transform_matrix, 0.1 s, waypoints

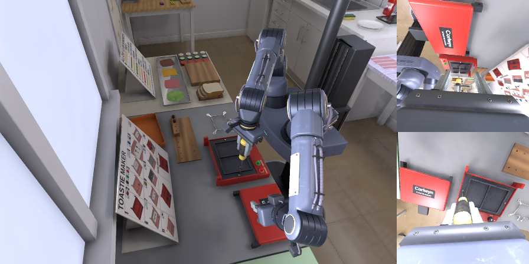R 379 265 1015, 1 1 -100, 37 -93 -1, 29. L 388 485 1006, 0 -71 -71, 100 1 0, 56. Base. Camera 662 840 1691, -14 -71 -69, -98 20 -1
right matrix: 0.930 0.368 0.005 0.379 0.368 -0.930 0.010 0.265 0.009 -0.008 -1.000 1.015; gripper: 0.029
left matrix: -0.006 1.000 0.004 0.388 0.706 0.007 -0.708 0.485 -0.708 -0.001 -0.706 1.006; gripper: 0.056
base: 0.000 0.000 0.000

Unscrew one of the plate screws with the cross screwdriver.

right matrix: 0.930 0.367 0.006 0.379 0.367 -0.930 0.011 0.266 0.009 -0.008 -1.000 1.016; gripper: 0.000
left matrix: 0.006 1.000 -0.001 0.388 0.710 -0.006 -0.704 0.485 -0.704 0.003 -0.710 1.006
